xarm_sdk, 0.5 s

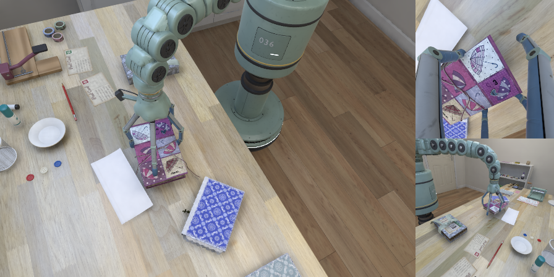R 644 -240 808, 7 4 -100, -64 77 -2, 118, tips 0 -73 192, 102 -33 189, 36 50 191, -36 49 192, -117 -38 182. Camera 1029 -13 1574, -50 -9 -86, -32 95 8
arm.set_servo_cartesian([643.6, -239.9, 807.8, -178.9, 4.5, -140.0])
arm.set_gripper_position(552)
arm.move_thumb(0.0, -73.3, 192.0)
arm.move_index(102.5, -33.3, 188.9)
arm.move_middle(36.4, 50.1, 190.7)
arm.move_ring(-35.9, 49.4, 191.8)
arm.move_little(-117.4, -38.1, 181.6)

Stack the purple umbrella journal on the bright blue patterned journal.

arm.set_servo_cartesian([697.0, -134.7, 825.8, -177.8, 7.9, -157.5])
arm.set_gripper_position(482)
arm.move_thumb(0.0, -12.4, 180.0)
arm.move_index(102.4, -33.6, 188.8)
arm.move_middle(11.6, 16.2, 184.7)
arm.move_ring(-10.6, 14.4, 184.6)
arm.move_little(-107.9, -35.3, 187.2)
